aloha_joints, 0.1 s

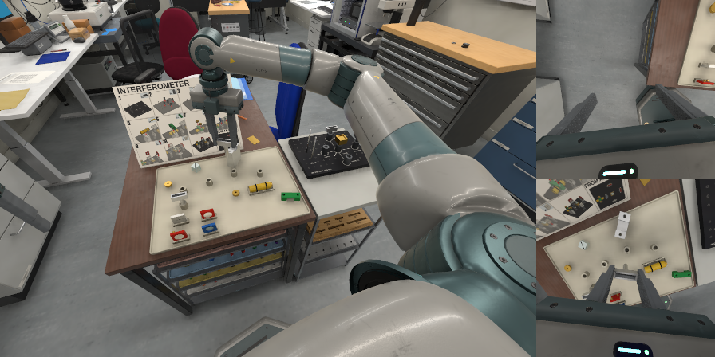R joints 89 35 -80 94 -90 100 -78, 647 -189 926, 1 0 -100, -68 -73 -1, 48. L joints 84 55 -71 110 92 -105 54, 561 331 937, 0 0 -100, -1 -100 0, 128. Torso joints 613. Camera 124 -39 1336, 58 -34 -74, -50 -86 0
[1.472, 0.967, -1.236, 1.914, 1.600, -1.825, 0.935, 1.00, 1.557, 0.606, -1.388, 1.634, -1.579, 1.738, -1.368, 0.37, 0.613]

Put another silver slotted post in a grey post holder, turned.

[1.471, 0.967, -1.237, 1.914, 1.599, -1.825, 0.936, 1.00, 1.565, 0.719, -1.373, 1.674, -1.563, 1.758, -1.273, 0.29, 0.613]
